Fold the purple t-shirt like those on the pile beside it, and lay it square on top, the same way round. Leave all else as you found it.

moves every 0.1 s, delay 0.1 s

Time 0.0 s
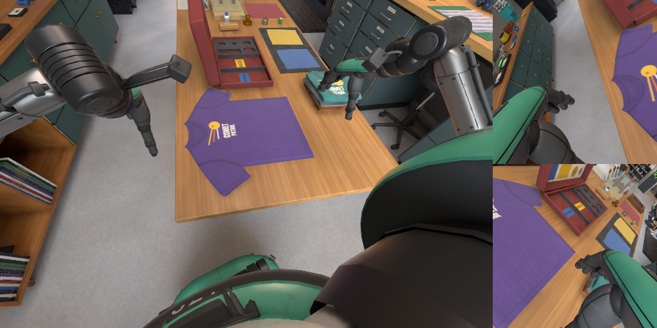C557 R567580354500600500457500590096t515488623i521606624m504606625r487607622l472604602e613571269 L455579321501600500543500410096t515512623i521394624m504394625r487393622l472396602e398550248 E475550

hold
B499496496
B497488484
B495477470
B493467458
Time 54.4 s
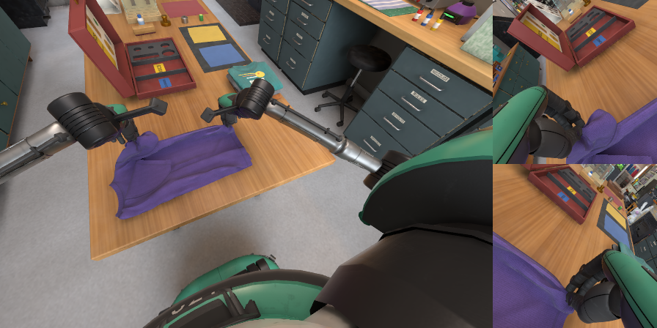C557 R493607357494599512454487588000t516546622i520558626m504553624r488550622l472552609e585580297 L437597330494599512546514412000t516451620i522441627m504447624r487452622l473450610e395558237 E475550

R501500499 L500500499
hold
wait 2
L500499500
hold
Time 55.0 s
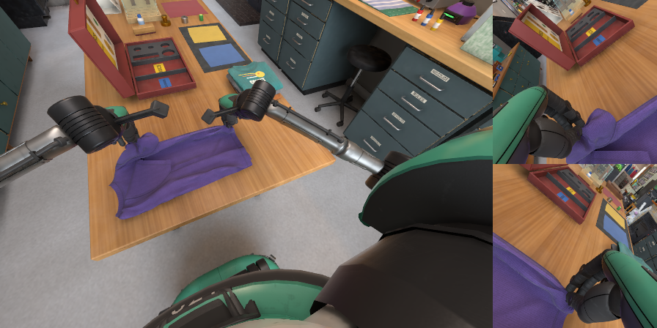C557 R494607356494599512454487588000t516546622i520558626m504553624r488550622l472552609e586580296 L438597329494599512546514412000t516451620i522441627m504447624r487452622l473450610e395559237 E475550

hold
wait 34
R500500499501500500500 L502500497501500501500
R501500498502500501500 L503501494502500501500
R502500496502500501500 L505502490502500501500m501511495
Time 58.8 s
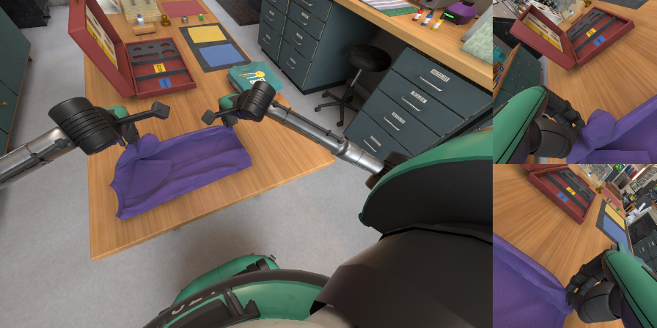C557 R494607356494599513454486588000t516546622i520558626m504553624r488550622l472552609e586580296 L438597328493599513546515412000t516451620i522441627m504447624r487452622l473450610e395559237 E475550

R502500494503500501500 L507503487503500501500
R502501494504500502500 L509504484504500502500e497501493
R503501493504500502500 L509505483504500502500m500511494
R503501494504500502500 L508504484503500502500
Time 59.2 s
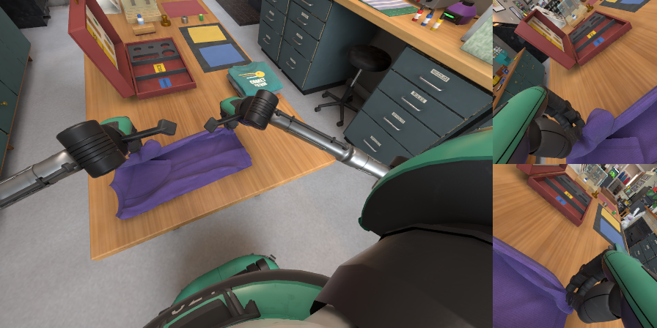C557 R495607354491598518455480587000t516546622i520558626m504553624r488550622l472552609e589580294 L441599322491598518546520413000t516451620i522441627m505447625r487452622l473450610e394560234 E475550

R502501494504499502500i499473487 L508505485503500502500
R502502494503499501500 L507506487503500502500
R502502495502500501500 L506507487502500501500
R502502496502500502500 L506507488502500501500
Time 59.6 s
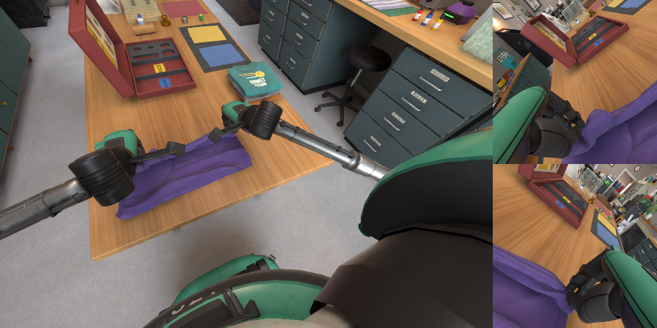C557 R496608352489597523455475586000t516546622i521558626m504553624r488550622l472552609e592580291 L445601316488597522545525414000t515450620i522441627m503448624r487452622l473450610e393562231 E475550

R502502496503500502500t505534478 L506509489502500501500
R503503495503500501500 L505509490502500502500
R503503495502500501500 L505509490503500502500
R502503496502500501500 L505509491503500501500
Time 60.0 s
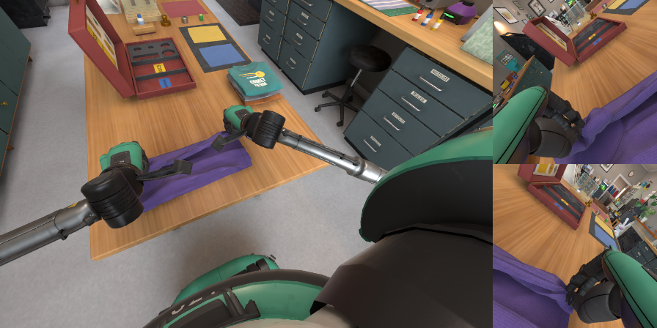C557 R497609350487596526456470585000t516546622i521558626m504553624r488550622l472552609e595580288 L447605311486596526544529415000t515450620i522441627m503448624r487452622l473450610e394564229 E475550

R501503497503500501500 L504508493502500501500
R501502497 L503507494502500501500
R501503496502500501500 L503507495502500501500
R501503497 L503508495502500501500
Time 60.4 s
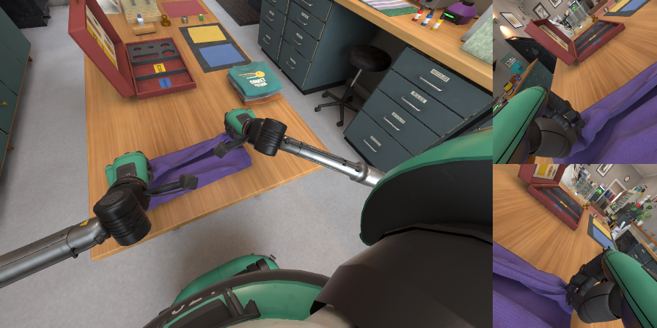C557 R497610349485594529457467584000t516546622i521558626m504553624r488550622l472552609e596580286 L448608309485594530544533417000t515450620i522441627m503448625r487452622l473450610e395567227 E475550

R501502497502499501500 L503507496e501501500
R501502498 L502505497501500501500
R501502499 L501504498
R501501499
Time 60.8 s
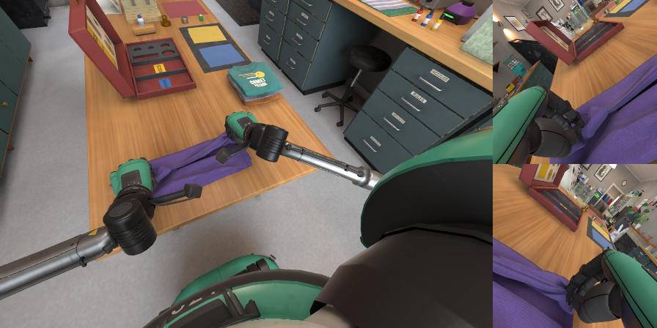C557 R498611348484593532457465583000t516546622i521558626m504553624r488550622l472552609e598580284 L449611307483593531544536417000t515450620i522441627m503448625r487452622l473450610e395568226 E475550

hold
hold
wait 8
R500501499 L500501500
R501502498499500500500 L500502500499500499500
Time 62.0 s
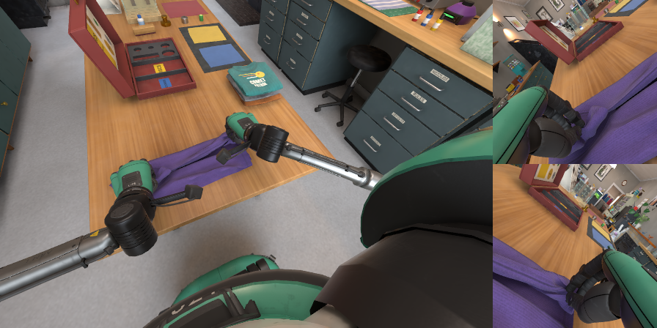C557 R498612348484594532457465583000t516546622i521558626m504553624r488550622l472552609e598580284 L449611307483593531544536417000t515450620i522441627m503448625r487452622l473450610e395568226 E475550

R501503497498500499500 L500503500
R502503496498501499500 L500503500498500499500
R502503496498501499500 L500503500497500499500
R502503497497500499500t505533479 L500502500497500498500
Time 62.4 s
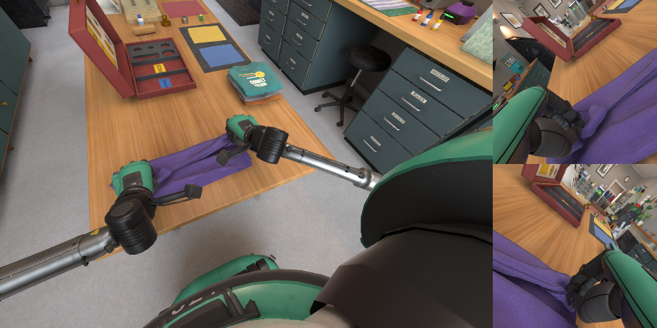C557 R499613346485594529457467584000t516546622i521558626m504553624r488550622l472552609e598580283 L449613307485595529544533416000t515450620i522441627m503448625r487452622l473450610e395568226 E475550

R501501497497500498500t503525486i499479491m501493497r500502500l500502500 L499500500497500498500t504480488i497523490m502507496r500498500l499498500
R501500498496500498500t500506497i500490496m501500499r500505500l500505500 L499499500496500498500t501498499i498512496m501501499r500494500l500495500
R501499498496500498500t499489502i501501499m500507501r500511500l500509500 L500499500496500498500t500515504i498498499m501492501r500486501l499486501
R501498498496500498500i502499499m500504501r500507500l500506500 L501500499497500498500t499515505i495497500m500496501r500493500l499493500
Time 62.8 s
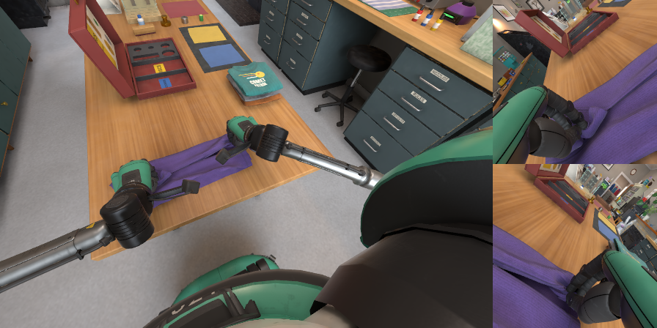C557 R499614345487596524456473586000t516545622i520558626m504554624r488553622l472555609e598580284 L449613307488596524545527415000t515449620i525445626m504447625r487448622l472446610e395568226 E475550

R501498498497500498500t499484503i501506500m500509501r500509500l500508500 L501499498497500498500t500524506i497493499m501490501r500491500l500492499
R501498498497500498500t500493501i500503500m500503500r500503500l500504500 L501499498497500498500t500512503i498498500m501497500r500499499l501499499
R501498498496500498500t500492500i500508500m500507500r500507500l500508500 L501499498496500498500t500508500i500493500m500494500r500493500l501493500
R501498499496500498500t500499500i500502500m500501500r500502500l500503500 L501499498496500498500t500499499i500499500m500499500r500498500l500498500
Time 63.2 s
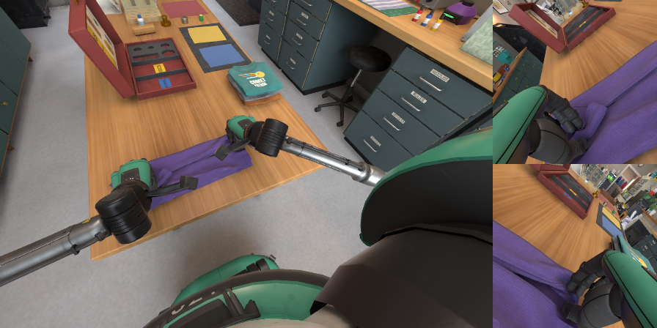C557 R500613344490598519455479587016t515531624i521561625m504562625r488562622l472564609e597579286 L450613306490598519546521414016t515470625i520439626m504438625r487439622l472438609e395567226 E475550

R501498500496500498500t500494500i500507500m500506500r500507500l500507500 L501498499496500498500t500504499i501494500m500494500r500493500l500493500
R500498500495500498500t500494500i500506500m500506500r500506500l500506500 L500498500495500498500t500507500i500493500m500493500r500493500l500493500
R500498499496501498500 L500498500496500498500t500507500l500493500
R500497499497500498500 L499498500497500499500i500496500
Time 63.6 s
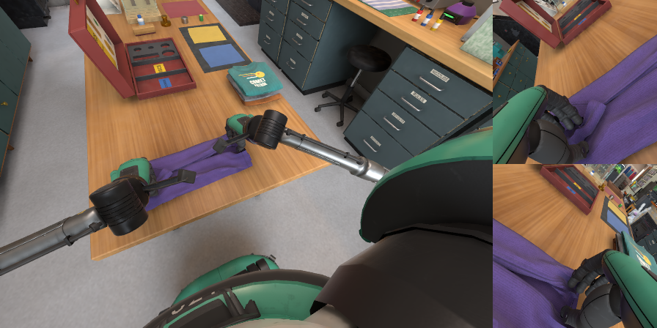C557 R500613343493599512454486588029t515525624i521569625m504569625r488570622l472571609e596579288 L450613305494599512546514412027t515474624i521432626m504432625r487431622l472429609e395567227 E475550

R500496499498500499500 L499497500498500499500
R500495500498500499500m500501500r500501500l500501500 L500495500498500499500i500499500m500499500r500499500l500499500
R500493500498500499500 L499492501498500499500
R500490501498500499500t500499500i500501500m500501500l500501500 L499490501498501499500t500501500i500499500r500499500l500499500
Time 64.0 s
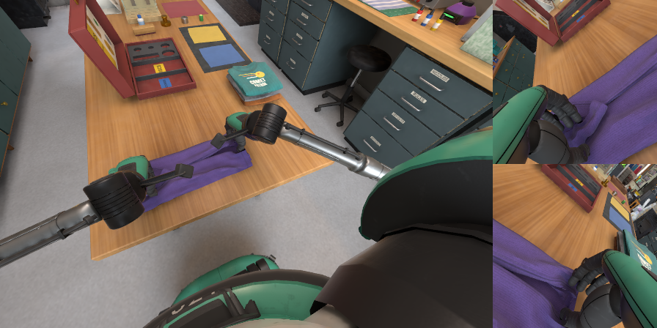C557 R500611343496599509454490588032t515523624i521570625m504571625r488571622l472573609e595579289 L450611305495599509546510412032t515477624i521430626m504429626r487429622l472427609e394566228 E475550

R500487501498501499500 L498488501498501499500e496491503
R499485500497501499500t500499500i500501500m500501500r500501500l500501500 L496485501498500498500i500499500m500499500r500499500l500499500
R499482500 L495482502498500499500
R500481501498500499500t500499500i500501500m500501500r500501500l500501500 L495481502498501499500t500501500i500499500m500499500r500499500l500499500
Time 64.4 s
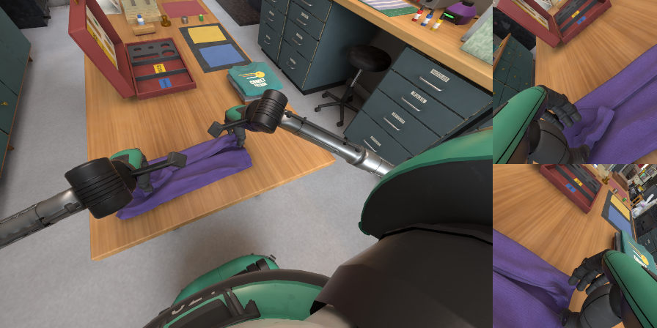C557 R500605343497600506455494589034t515523624i521571625m504572625r488572622l472574609e593579292 L449605306497600506546507411034t515477624i521429626m504429626r487428622l472426609e393563229 E475550

R500481501498500499500 L495481502498501499500
R499482500498500499500t500498500i500501500m500501500r500501500l500501500 L494483502498500499500t500502500i500499500m500499500r500499500l500499500
R500483500499501499500 L493483503498500499500
R500482501499501499500i500501500l500501500 L491483504499501500500i500499500l500499500
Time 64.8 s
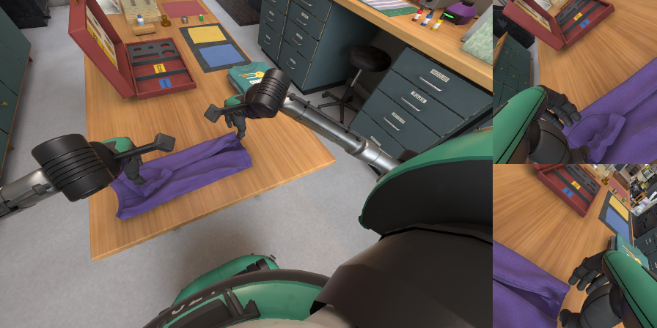C557 R500597343498600503455496589036t515521624i521572625m504573625r487573622l472575609e591577295 L446598307499600503545503411036t514479624i521428626m504428626r487427622l472425609e392560229 E475550

R500481501498501499500e495495510 L489483505499502500500
R500480501499502500500m500501500r500501500e495494511 L488482507m500499500r500499500
R501480501499502500500e494496509 L487482507499501499500
R501481501t501499500i500501500l500501500 L487483507499501499500t501501500i500499500l500499500
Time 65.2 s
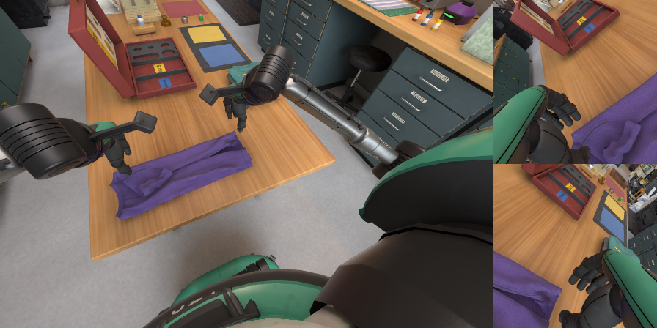C557 R500589343499600502457498590038t514521624i521573625m504573625r487574622l472575609e588575299 L442590309499600502543502410037t514479624i521427626m504427626r487426622l472425609e390556229 E475550

R500483501499500499500 L488484507499501499500
R501486500499501499500m500501500r500501500 L489487506m500499500r500499500
R501489501t500499500 L491491505t500501500
R500493501 L495494503
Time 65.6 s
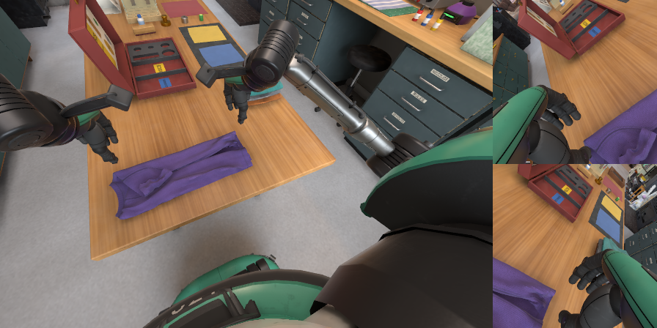C557 R501582343500600500458500591039t515520624i521574625m504574625r487575622l472576609e585574302 L436584312500600501542500409039t515480624i521426626m504426626r487426622l472424609e388552228 E475550

L498497501
R500499500 L499499500
hold
hold
R498501498t500499500i500501500m500501500r500501500l500502500 L499499500500501500500
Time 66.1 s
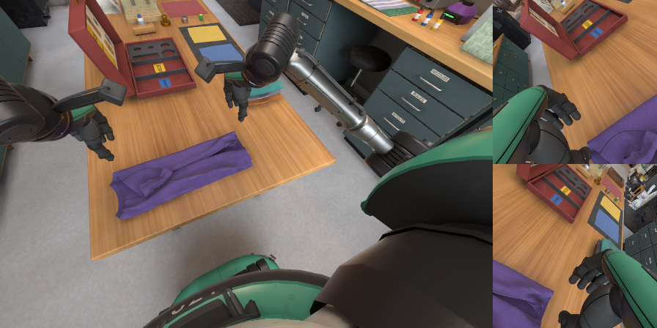C557 R501581344500600500458500591040t515519624i521574625m504575625r487575622l472576609e585574303 L435583312500600501542500409040t515481624i521426626m504426626r487425622l472424609e388552228 E475550

R495504496t500498500i500502500 L496498501500502499500
R490507493r500501500 L492497501500503498500
R486510491t500498500i499502500m500502500r500502500l501502500 L490497501500504498500
R482512489 L487495502501505498500
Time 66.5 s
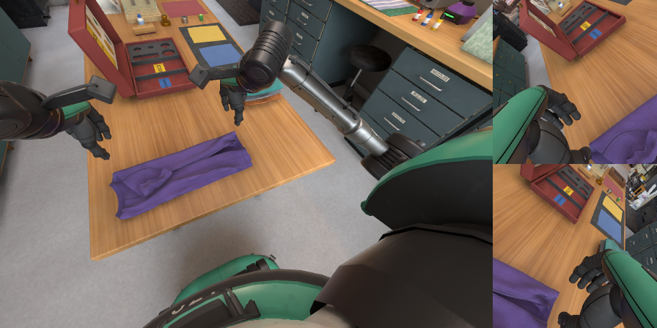C557 R498583342500600500458500591043t515518624i521576625m504576625r487576622l472578609e583575303 L433582313502600500539500408040t515481624i521426626m504426626r487425622l472424609e387551226 E475550

R480514487t500498500i500502500r500502500l500502500 L485494503501506497500e494491486
R478516486 L483494503501506497500
R477518485i500502500m500501500r500502500l500502500 L482493503501507496500
R477518485i500501500r500501500l500501500 L481493503501507496500
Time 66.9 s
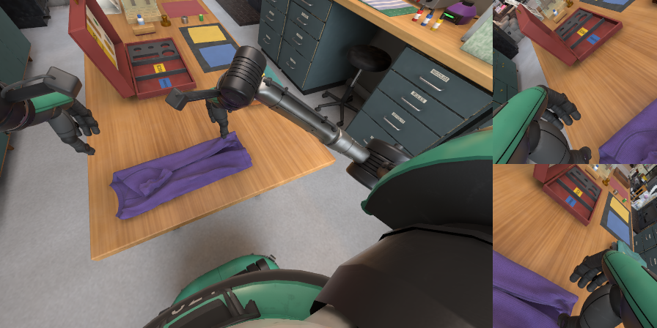C557 R489590336500600500458500591047t515516624i521578625m504577625r487578622l472580609e577579303 L427580314506600501530499405040t515481624i521426626m504426626r487425622l472424609e385548220 E475550

R478517486t500498500i500501500m500502500r500502500l500502500 L481493503501507496500
R479517487i500501500r500501500l500501500 L483494503501508496500
R481517488501500500500 L484495503501508496500
R482517489 L486495502501507497500
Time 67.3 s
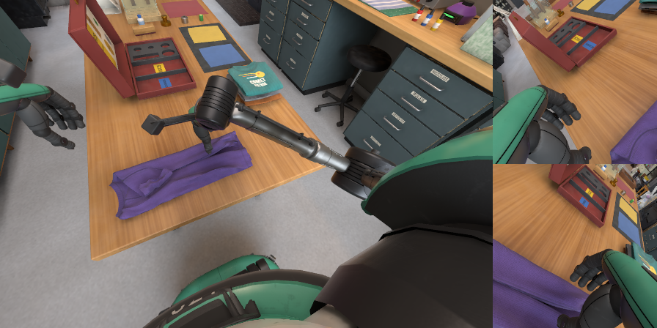C557 R479597330500600500458500591050t515514624i521579625m504579626r487580622l472582609e569583301 L419577316512599501519499402040t515481624i521426626m504426626r487425622l472424609e383546215 E475550

R483517489e490505498 L488496501501506497500
R484517490 L492497501501505497500
R484517491 L495498501501504498500
R488516493 L497498501501503499500
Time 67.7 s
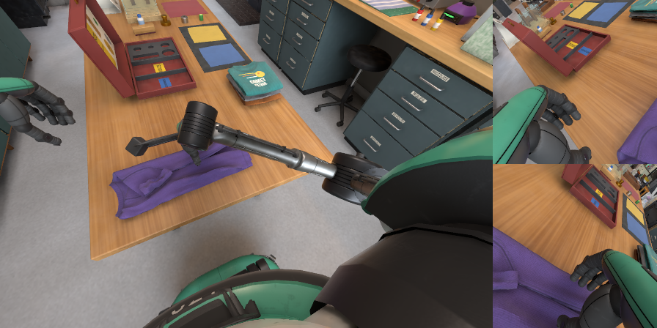C557 R471605325500600501458499591050t515514624i521579625m504579626r487580622l472582609e564586300 L415575316517599501510500401040t515481624i521426626m504426626r487425622l472424609e383545212 E475550

R492514495 L499499500
R496512497
R499510499
R501509500
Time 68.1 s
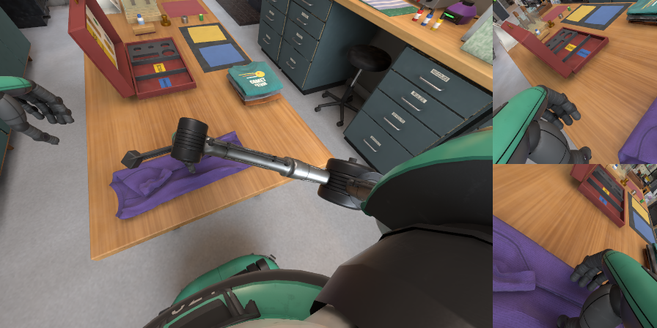C557 R468611324500600501458499591050t515514624i521579625m504579626r487580622l472582609e562588298 L414575316517598502508500400040t515481624i521426626m504426626r487425622l472424609e383545212 E475550

R501509500
R500508500
R500507500
R501505499
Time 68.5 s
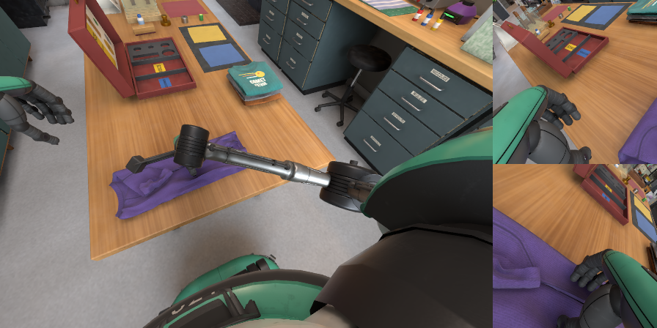C557 R468614324500600501458499591050t515514624i521579625m504579625r487580622l472582609e563588296 L414575316517599502508500400040t515481624i521426626m504426626r487425622l472424609e383545212 E475550

R501505499
Ri500501500m501501500
Rt501498501i500503500m501503500r500502500l500502500
R501505499
R501505498t501497500i500504500m500504500r500503500l500503500
R502505497t501495500i500504500m500505500r500503500
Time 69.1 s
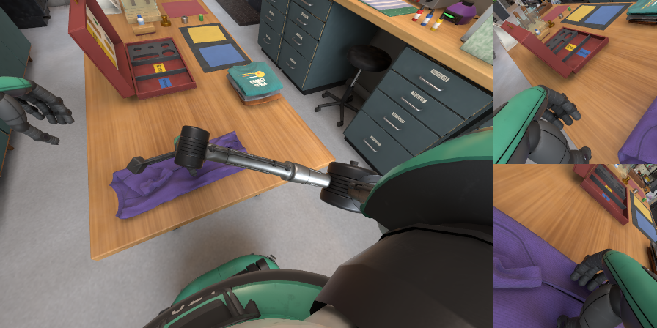C557 R468614324500600501458499591052t515514624i521581625m504581625r487581622l472584609e563589296 L414575316517599502508500400040t515481624i521426626m504426626r487425622l472424609e383545212 E475550

R502505497t501494500i500504500l500502500
R502505497t501491500i500505500m500505500r500503500l500502500
Rm500504501r500502500
R502504497t501487500i500506500m500506500r500504500l501503500
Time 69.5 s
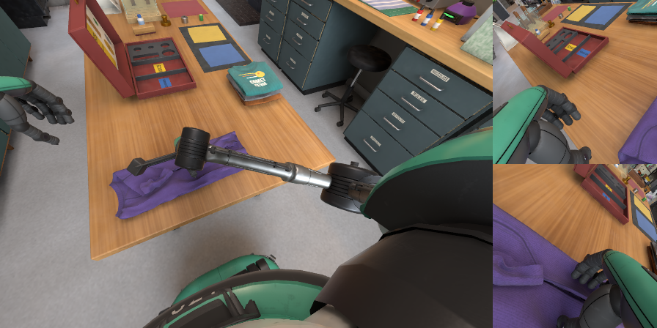C557 R468614323500600501458499591057t515513624i521585625m504585625r487585622l472587609e563589296 L414575316517599502508500400040t515481624i521426626m504426626r487425622l472424609e383545212 E475550

R502504497i500504501m500504501r500501500l500501500
R502505497t501485500i500506500m500507501r500504500l500503499
R502505497r500502500
R502505496t501486499i500506499m500508500r500504500
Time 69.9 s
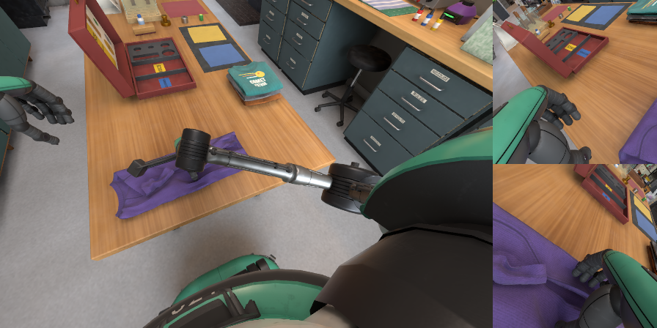C557 R469614322499600501458499591069t515505625i521590626m504589625r487588622l472589609e564589296 L414575316517599502508500400040t515481624i521426626m504426626r487425622l472424609e383545212 E475550

Rt501487499i500507500m500509500r500504500l501502500
R502505497i500506500r500504500
R502504497t501489498i501505500m500508500r500504500l500503499
R502504497t500496499i500502500m500503500r500501500
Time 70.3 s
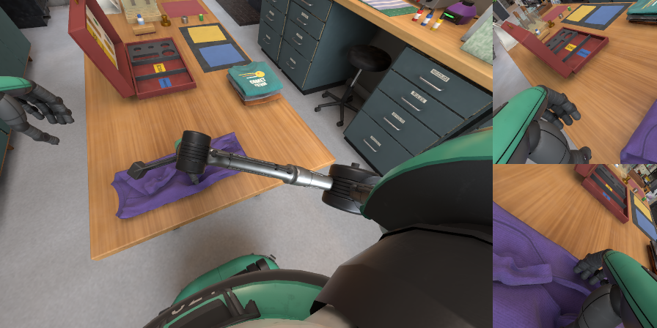C557 R469615321500600501458499591087t516494624i521597625m504595625r487593622l473592608e564589295 L414575316517599502508500400040t515481624i521426626m504426626r487425622l472424609e383545212 E475550

R502504498t500511502i500495501m500497501r500497500l500499500
R502504498t500520502i500490501m500493500l500498501
R502504497t500520502i500490501
Rt500512501i500496500m500497500r500501500l500501500
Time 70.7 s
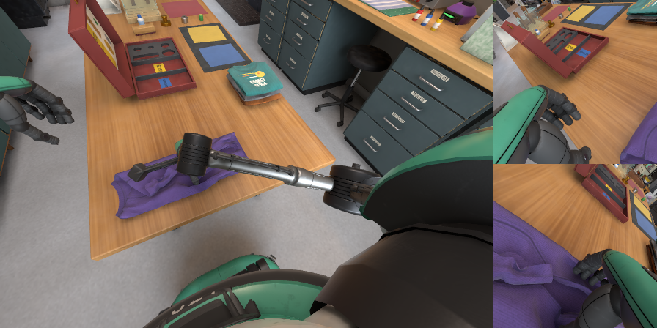C557 R470614320499600501458499591078t515500625i521593626m504593625r487591622l472592608e564589295 L414575316517599502508500400040t515481624i521426626m504426626r487425622l472424609e383545212 E475550

R501505499t500499500i500503500m500504500r500505500l500504498
R501505499t500490499i500509499m500509500r500510500l500508496
R502505498t500493499i500506499m500506500r500505500l500505498
R502505497t500488498i500510499m500510500r500507500l499507497
